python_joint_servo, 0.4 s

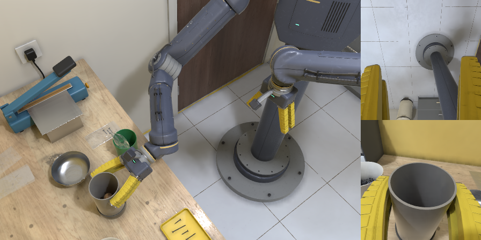R joints 38 37 -35 83 141 72 50, 803 -507 131, 80 -54 -25, -56 -83 0, 85. L joints 109 5 -107 110 -100 83 -135, 438 -84 214, 0 0 -100, -51 -86 0, 110. Camera 1137 -160 1140, -54 -17 -83, -30 95 0
right.servo_j([0.669, 0.641, -0.602, 1.454, 2.461, 1.259, 0.874])
right.gripper.move(0.085)
left.servo_j([1.910, 0.079, -1.864, 1.912, -1.739, 1.445, -2.351])
left.gripper.move(0.110)

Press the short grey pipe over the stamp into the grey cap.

right.servo_j([0.665, 0.644, -0.621, 1.438, 2.464, 1.248, 0.900])
right.gripper.move(0.075)
left.servo_j([1.909, 0.078, -1.864, 1.909, -1.739, 1.445, -2.354])
